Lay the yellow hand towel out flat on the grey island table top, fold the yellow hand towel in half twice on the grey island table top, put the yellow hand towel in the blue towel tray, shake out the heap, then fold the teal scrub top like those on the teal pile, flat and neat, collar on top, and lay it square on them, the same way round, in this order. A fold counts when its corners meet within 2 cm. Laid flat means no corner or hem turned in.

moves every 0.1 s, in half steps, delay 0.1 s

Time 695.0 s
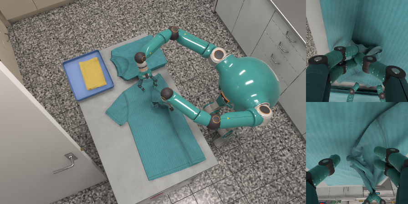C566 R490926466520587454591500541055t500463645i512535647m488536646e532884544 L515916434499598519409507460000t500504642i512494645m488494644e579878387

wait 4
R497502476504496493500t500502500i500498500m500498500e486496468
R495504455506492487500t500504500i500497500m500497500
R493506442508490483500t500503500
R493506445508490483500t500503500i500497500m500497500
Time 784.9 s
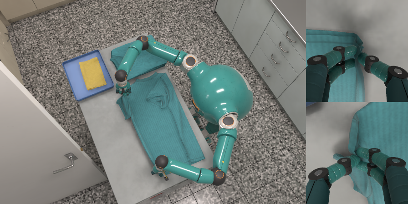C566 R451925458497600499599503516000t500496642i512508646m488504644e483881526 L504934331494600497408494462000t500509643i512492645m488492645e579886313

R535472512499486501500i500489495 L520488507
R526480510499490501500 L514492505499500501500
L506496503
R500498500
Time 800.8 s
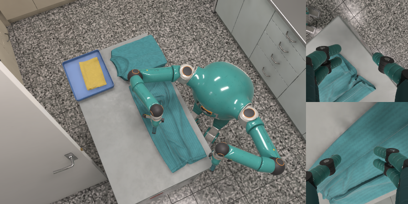C566 R501919393498600496521505598051t500466646i512534647m488534647e470882460 L579921339495599491474490404050t500534646i512467647m488467647e652878324

R545508403501470499500e536498403 L474502528506468500500
R546506404501470499500t500501500i500499500m500499500e545478411 L474502528506468500500
R545506406500470500500 L477502528506468500500
R545506406500470500500 L474502528506468500500
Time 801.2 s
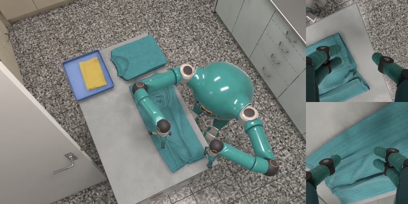C566 R512920370500600498496502600052t500465646i512534647m488534647e481879434 L573921346498600494501494400049t500533646i512468647m488467647e642877323

R545512406503472500500t500504500i500497500m500497500 L474506528507468498500
R543506404500472500500t500501500i500499500m500499500 L474504528506468500500m500501500
R543504404500470500500t500504499i500497499m500497499 L476504530506468500500
R538504413500472500500t500499500i500499500m500499500 L479502527506470500500
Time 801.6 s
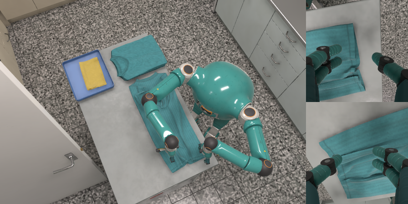C566 R521922352500600499477501597048t500467646i512532647m488533647e493880420 L569922351500600497522498403049t500533646i512468647m488467647e636877323

R523504445500482500500t500499500 L487502515503480500500
R507502480i500501500
Ri500501500
hold
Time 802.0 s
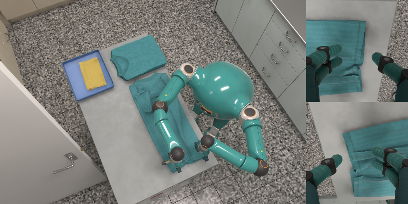C566 R526923340500600500464500593047t500467645i512532646m488532647e505880410 L566922355500600500537500407048t500533646i512468647m488468647e632876323

hold
hold
R499500499
hold
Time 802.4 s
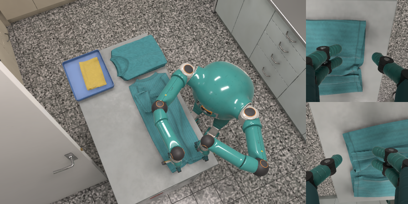C566 R526923340500600500464500593048t500467645i512532646m488532647e505880410 L566922355500600500537500407048t500533646i512468647m488468647e632876323

R499500499
hold
hold
hold
R504526493503494503500t500502500i500499500m500498500 L507526504504498501500t500497499i500502499m500502499
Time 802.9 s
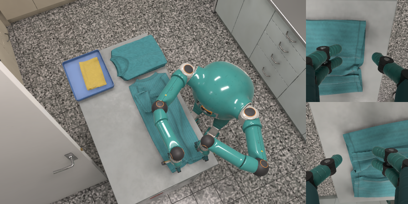C566 R526923340500600500464500593048t500467645i512532646m488532647e505880410 L566922355500600500536500407048t500533646i512468647m488468647e632876323

R508552488507488504500t500506499i500496500m500495499 L516554506509496502500t500494499i500505499m500505499
R512566484510486504500t500502500i500498500m500498500 L523568505510496504500t500498500i500502500m500502500e536530493
R511560485507486504500t500508498i500493499m500493499 L521562503509496502500t500492499i500506499m500506499
R507548493t500499500i500499500m500500501 L513548504t500501501i500500501m500500501
